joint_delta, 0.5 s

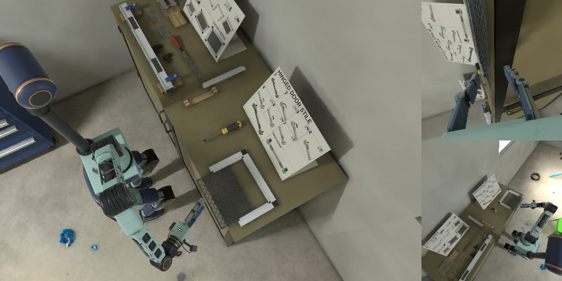R joints 90 48 2 99 59 90 -65, 283 -384 11, 85 45 -27, -19 -20 -96, 60. Torso joints 304. Base. Camera 234 -600 1355, 16 33 -93, 88 -47 -1

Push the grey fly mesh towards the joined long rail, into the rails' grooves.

R358362458485292386523499 B500500500
